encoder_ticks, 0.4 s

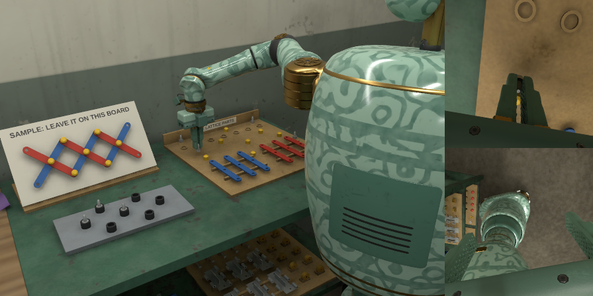R joints 137 51 -95 123 -97 122 -148, 344 -201 332, 0 0 -100, 0 -100 0, 110. L joints 102 31 107 97 -67 -84 -35, 180 661 51, 0 0 -100, 93 -37 0, 7. Torso joints 316. Base. Camera -804 -140 628, 74 53 -42, 57 -82 -3
3609,2627,970,3446,947,3431,361,110,3208,2403,3267,3149,1282,1098,1648,7,316,0,0,2048

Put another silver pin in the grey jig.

3609,2626,971,3446,947,3430,361,110,3253,2438,3186,3225,1280,1041,1562,6,317,0,0,2048
